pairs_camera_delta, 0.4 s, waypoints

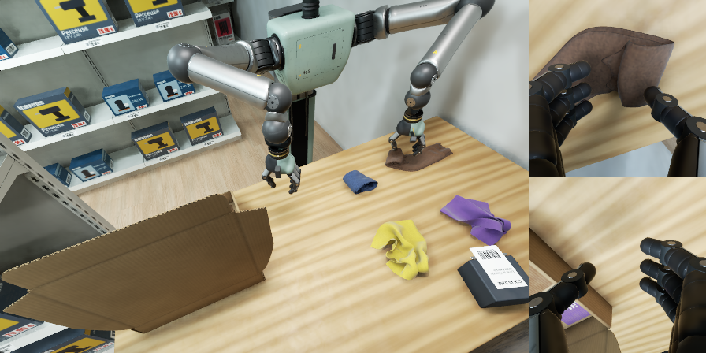R 60 27 799, 12 65 75, 98 4 -20, 45, tips 0 -32 145, 23 31 147, 0 31 147, -23 30 147. L 587 -116 985, 23 68 70, -91 -11 41, 53, tips 0 36 145, 23 -35 147, 0 -35 147, -23 -35 147. Base. Camera 805, -12 -66 -74

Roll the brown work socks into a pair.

R: position x=+0 y=+0 z=+0 grip=-1 thumb thumb_x=+0 thumb_y=+1 thumb_z=+0 index index_x=+0 index_y=-1 index_z=+0 middle middle_x=+0 middle_y=+0 middle_z=+0 ring ring_x=+0 ring_y=-1 ring_z=+0 | L: position x=-35 y=+10 z=+30 rotation rx=-2.7 ry=+9.7 rz=-0.9 grip=+2 thumb thumb_x=+0 thumb_y=+0 thumb_z=+0 index index_x=+0 index_y=-1 index_z=+0 middle middle_x=+0 middle_y=-1 middle_z=+0 ring ring_x=+0 ring_y=+0 ring_z=+0 | base forward=+0 left=+0 turn_left=+0.0
